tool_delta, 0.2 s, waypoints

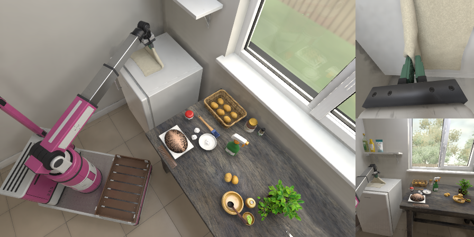R -213 1076 1276, 15 98 10, -81 18 -55, 8. Camera 1200, 0 87 50, 100 0 0

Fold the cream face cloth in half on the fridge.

R500504499502500500499
